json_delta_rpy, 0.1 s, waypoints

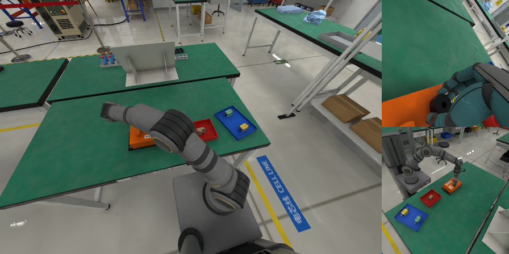R 463 265 78, 0 -1 -100, 50 -87 1, 29, tips 13 19 104, 18 59 105, 3 61 105. Base. Head -14 54. Camera 10 142 623, 57 -14 -81, -24 -97 0

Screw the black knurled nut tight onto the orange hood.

{"arm": {"position": {"x": -0.6, "y": 0.9, "z": 0.9}, "rotation": {"roll": 0.1, "pitch": 0.0, "yaw": 27.0}, "grip": 0.48, "thumb": {"thumb_x": 0.0, "thumb_y": -6.0, "thumb_z": 0.0}, "index": {"index_x": 0.0, "index_y": 6.0, "index_z": 0.0}, "middle": {"middle_x": 0.0, "middle_y": 6.0, "middle_z": 0.0}}, "base": {"forward": 0.3, "left": 0.7, "turn_left": 0.0}, "head": {"pan": 0.1, "tilt": 0.0}}
